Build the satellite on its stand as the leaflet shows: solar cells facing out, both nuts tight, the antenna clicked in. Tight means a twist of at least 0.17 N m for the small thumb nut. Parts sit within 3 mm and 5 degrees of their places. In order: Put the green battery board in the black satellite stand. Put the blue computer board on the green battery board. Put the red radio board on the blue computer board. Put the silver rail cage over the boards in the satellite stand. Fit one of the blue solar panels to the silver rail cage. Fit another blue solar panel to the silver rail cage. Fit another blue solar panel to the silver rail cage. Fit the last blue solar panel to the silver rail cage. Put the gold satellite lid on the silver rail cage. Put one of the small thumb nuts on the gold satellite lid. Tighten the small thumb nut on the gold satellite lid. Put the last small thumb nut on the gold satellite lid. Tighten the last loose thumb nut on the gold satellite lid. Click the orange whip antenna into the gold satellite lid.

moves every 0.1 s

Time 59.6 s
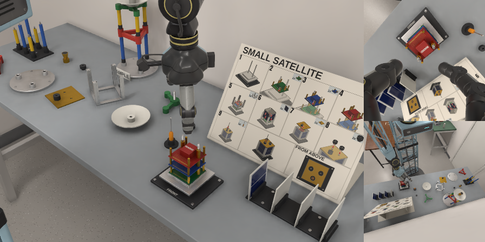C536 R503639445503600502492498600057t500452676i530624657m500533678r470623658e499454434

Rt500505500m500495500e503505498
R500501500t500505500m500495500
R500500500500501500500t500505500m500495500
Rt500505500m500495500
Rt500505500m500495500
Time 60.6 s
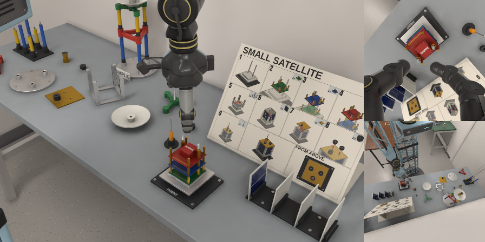C536 R503640445503600502493498600030t500465676i530624657m500519678r470623658e500455434

Rt500505500m500495500
Rt500505500m500495500
Rt500505500m500495500
Rt500505500m500495500
Rt500505500m500495500
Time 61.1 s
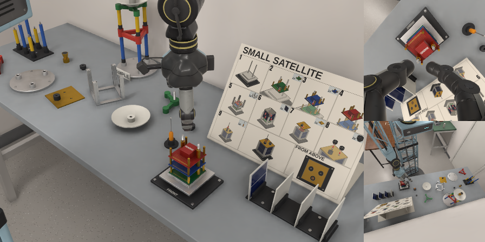C536 R503640445503600502493498600017t500472676i530624657m500512678r470623658e500455434

Rt500505500m500495500
Rt500505500
Rt500505500
Rt500505500
Rt500505500
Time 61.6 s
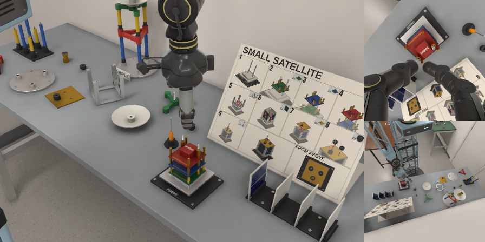C536 R503640445503600502493498600005t500479676i530624657m500507678r470623658e500455434

Rt500501501i500499501m500503501
Rt500486505i500492507m500521506
Rt500455508i500480515m500549508
Rt500438502i500471518m500571501
Rt500441496i500474515m500556497
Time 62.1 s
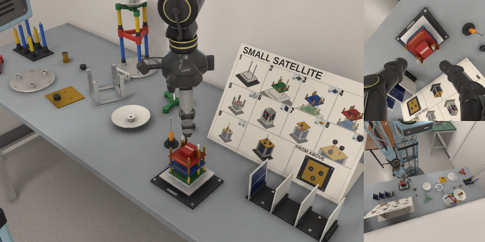C536 R503640445503600502493498600077t500448684i530608670m500549687r470623658e500455434

Rt500462493i500483508m500534494
Rt500480494m500520493
Rt500490497m500512496
Rt500493497
R499494501t500500498i500496500m500499499
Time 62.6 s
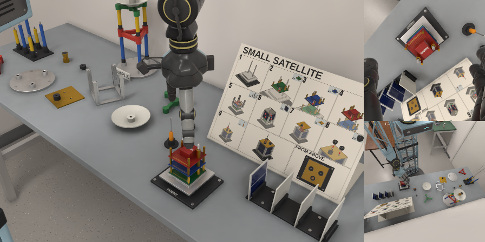C536 R503640445503600502493498600152t500409677i530591678m500589678r470623658e500455434

R496481505t500500499i500498501m500499500
R490476515500502500500t500505502i500495502m500495502r500499501
R481484530500504500500t500500499i500498500m500499499r500501499
R473498542500506501500t500503501i500497501m500498501
R471506547499506501500t500507502i500495501m500495501r500498501e484506542
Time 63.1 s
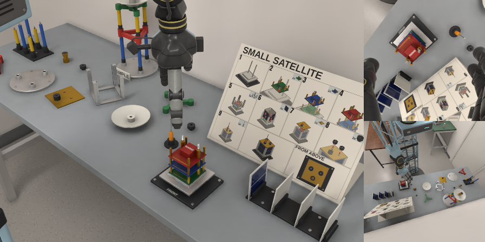C536 R495633456503600502498498600150t500412677i530586679m500585679r470623659e490448444

R471510546500506501500t500500499i500500499m500501499r500502498e485510543
R470510546500507500500t500502500i500498500m500498500r500502498e483511543
R470510547500507500500t500497498i500503499m500503499r500505495
R471510547500506501500i500502499m500502499r500505496
R472510546501506501500
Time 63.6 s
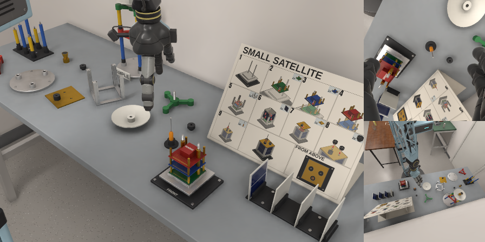C536 R480638480502600501511498599149t500413676i530586679m500585679r470620661e479454468

R471510545501506500500r500503497
R473510543500506500500r500504496
R475509539500505501500e464509539
R477508536500504500500r500503497
R480507532501504500500
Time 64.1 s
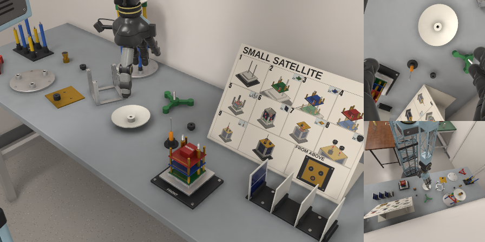C536 R466643501502600501521499598151t500412676i530586678m500586678r470621660e461459489

R481506531501504500500
R483506530500504500500r500503497e453508531
R481506532500504500500
R478507536500505500500r500503497e450512528
R476508540500505500500r500503497e450514526
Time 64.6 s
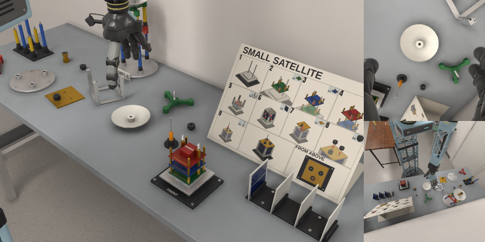C536 R456647518501600501529498596151t500412676i530586678m500586678r470619662e436464505

R474510543500506500500r500503497e453516523
R472511545500506500500r500507494e452519521
R471510546501506500500e447520519
R471511545501506500500e446523517
R473517542500506500500e455529516
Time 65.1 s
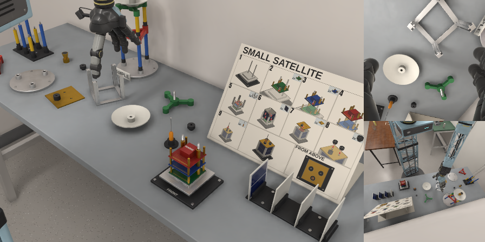C536 R441652541501600501540499592151t500412676i530586678m500586678r470624658e408475516

R478525536500505500500r500501499e467533514
R487528523501503500500e485531511
R494526510
R499515502
hold
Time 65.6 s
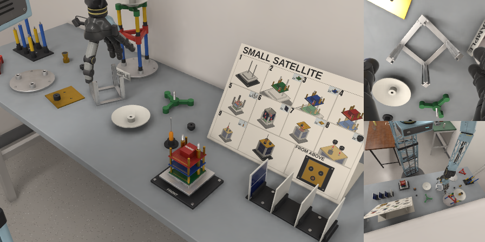C536 R434664552501600501544499590151t500412676i530586678m500586678r470625657e399489521

hold
hold
hold
hold
R499510498
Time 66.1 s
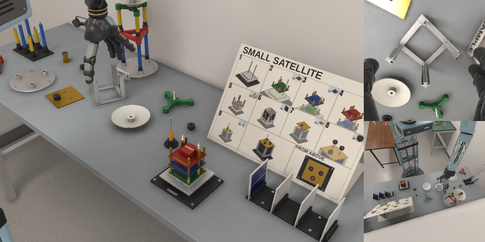C536 R434664552501600501544499590151t500412676i530586678m500586678r470625657e400488521

R498520497
R498522498
R500515500
R500507500
hold
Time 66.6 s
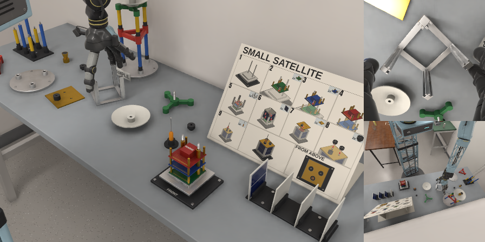C536 R434672551501600501544499590151t500412676i530586678m500586678r470625657e402495522

R500500500
Rt500502500i500498500m500498500
Rt500505500i500494500m500495500
Rt500505500m500495500
Rt500504500i500495500m500495500
Rt500503500i500495500m500495500
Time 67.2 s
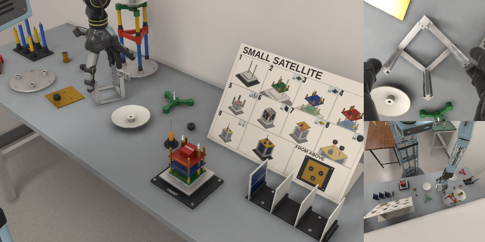C536 R434672551501600501544499590139t500417676i530579678m500580678r470625657e403495522

Rt500503500i500495500m500495500
Ri500495500m500495500
Rt500498500i500495500m500501500
Ri500495500m500501500
R500499500i500495500
R500498500t500505501i500498501m500496501r500499500
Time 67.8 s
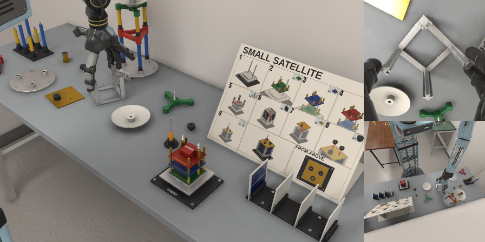C536 R434672551501600501544499590138t500416676i530572678m500578678r470625657e403495522

R500495500t500511502i500495501m500492501r500496503
R500491499t500517503i500491502m500487502r500493506
R500488499t500516503i500489502m500487502r500492506
R500487500t500515502i500488501m500487502r500492506
R500490501t500515502m500486502r500492506
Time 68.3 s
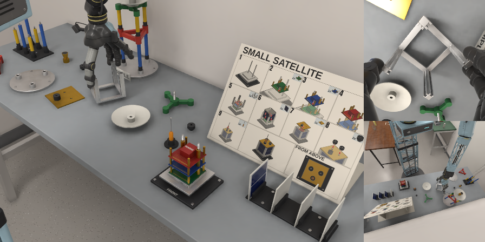C536 R434668551501600501544498590132t500421677i530570679m500575678r470616664e402491521

R500495500r500492505
Rr500492505
Rr500492505
Rr500492505
Rr500492505
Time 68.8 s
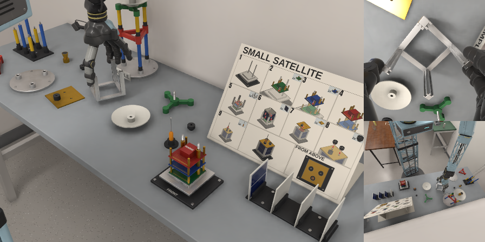C536 R434667551501600501544498590131t500421676i530570679m500575678r470605671e402490521

R500497499r500491504
R501484497e495488497
R504470493r500495502
R512464481500498500500
R522468466500496500500
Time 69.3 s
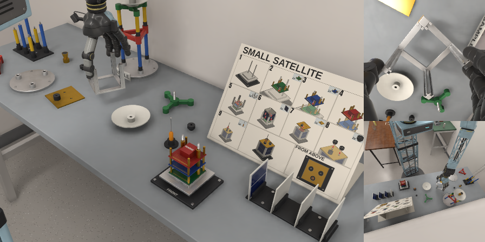C536 R435657547501600502543498590131t500421676i530569679m500575678r470595676e403480518

R529476456500495500500
R532482453499495501500
R531486453499495501500
R530486455499495501500
R530486454499495500500
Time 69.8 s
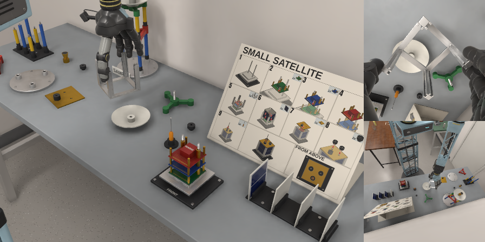C536 R451647524500600502534498594131t500421676i530569679m500575678r470595676e432465507

R530485454499495500500
R529485454500495501500
R530485454500495501500
R532485452499495500500
R531486452499495500500
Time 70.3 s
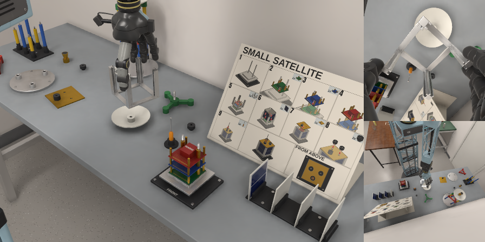C536 R467640500500600502525498597131t500421676i530569679m500575678r470595676e459456488

R530486453500496500500
R532486452500496501500
R532485452500495501500
R531485453499495500500
R530485454499495500500
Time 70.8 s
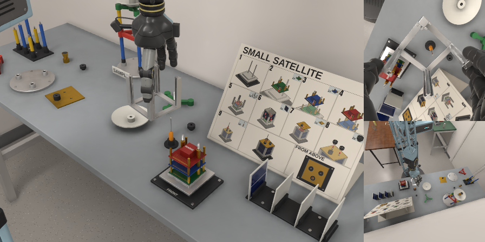C536 R484632476500600502516498599131t500421676i530569679m500575678r470595676e476448466

R530486454499495500500
R531486452500495500500
R531486452500495500500
R529495454500495500500
R527507458499496500500
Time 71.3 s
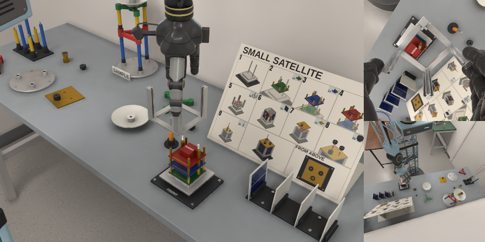C536 R500626451500600502506498600131t500421676i530569679m500575678r470595676e486442443

R520523471499497500500
R510534488
R501530498500500500500
R499517500
R499505499
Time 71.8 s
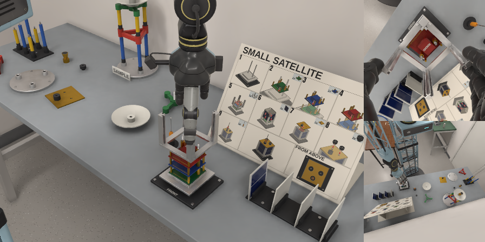C536 R505639444499600501504499600131t500421676i530569679m500575678r470595676e498454438

R499501499
hold
R500500501
hold
hold
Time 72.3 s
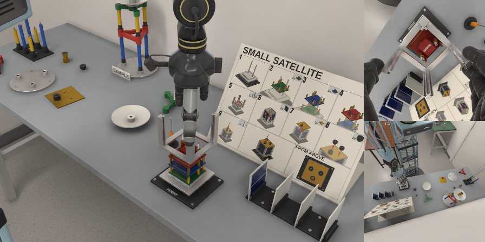C536 R505639444500600501504499600131t500421676i530569679m500575678r470595676e498455438

R499503499
R498508499501501500500
R498516500
R499521500
R500526501
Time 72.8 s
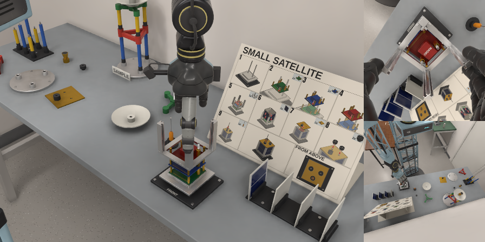C536 R505645443499600502505498600131t500421676i530569679m500575678r470595676e502461436

R500528501
R500529500
R500527500t500512501i500494500m500492500
R500521499t500508500i500495500m500494500
R501514498i500494500m500493500
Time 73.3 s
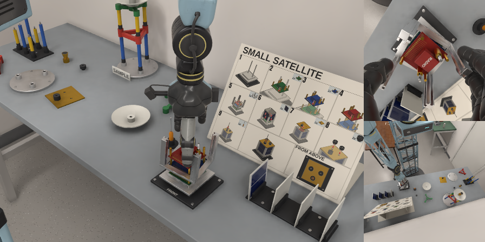C536 R504659444499600502505498600105t500436678i530561679m500565679r470595676e509474437

R502507497t500505499i500493500m500492500
Rt500505499i500492500m500491500
Rt500505499i500491500m500490500
R502502497t500504499i500490500m500490500
Rt500504500i500490500m500489500
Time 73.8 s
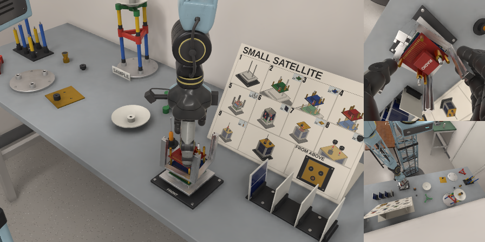C536 R504660445499600503505497600096t500443677i530559678m500563679r470595676e510476436

Rt500503500i500490500
R501502497i500492500m500492500
R501501498t500501500i500498500m500498500
R500500499500500500500t500500499i500500501m500500501
R500500500t500499500i500501500m500501500
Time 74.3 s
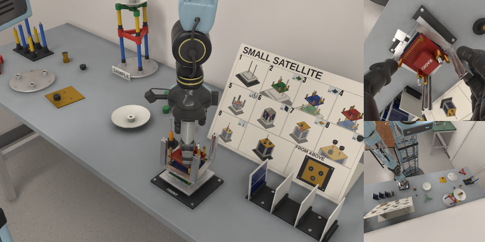C536 R504660444499600504505496600096t500444677i530559678m500563679r470595676e510476435

hold
Rt500498501i500502500m500501500
Rt500496501i500504500m500504500r500502499
Rt500490500i500508500m500507500r500509496
Rt500486500i500510500r500519490
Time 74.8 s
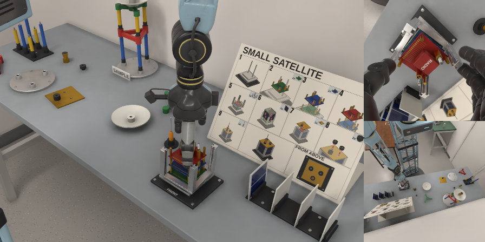C536 R504661445499600503505497600106t500439678i530565679m500568679r470599674e510476436

Rt500485499r500520488
Rt500484498r500516489
Rt500484497m500501500r500513490
Rt500481496i500503500m500502500r500509493
Rt500476494i500506499m500506499r500506495
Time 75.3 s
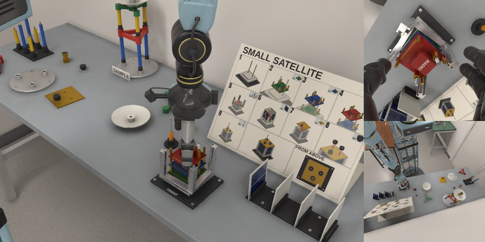C536 R504661446499600504505496600116t500432678i530572679m500571679r470623659e510476436

R500500496t500475494i500507499m500507499
Rt500473493
Rt500472492i500503500r500501499
Rt500472491
hold
Rt500472490
hold
Rt500472490
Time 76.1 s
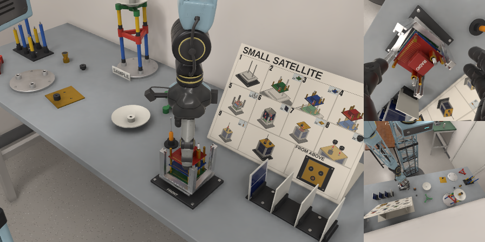C536 R504660447499600504505496600128t500426676i530578678m500577678r470624657e510476436

hold
Rt500471491i500504500m500504500
Rt500467490i500507500m500508500
Rt500469492i500509500m500510500
Rt500472493i500507500
Rt500474493
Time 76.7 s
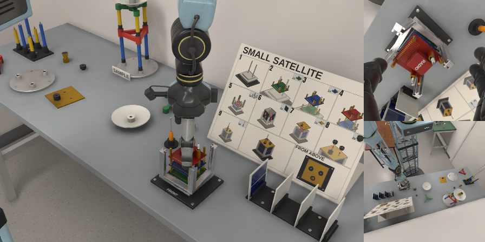C536 R504660447499600504505496600140t500425679i530588678m500588678r470624657e509476437

Rt500475493
Rt500475492
hold
hold
Rt500473490
Rt500472490
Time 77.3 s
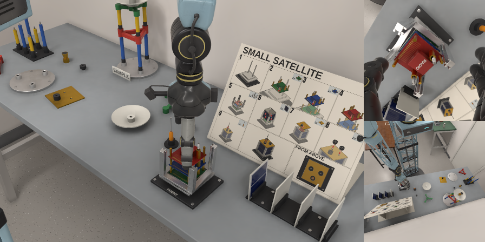C536 R504660447500600503505497600139t500426681i530589678m500588678r470624657e509475438

Rt500471489
Rt500470489
Rt500469488
Rt500468488
Rt500467487
Rt500466486
Rt500464484
Rt500463482
Rt500462481
Rt500475489i500498500m500497500
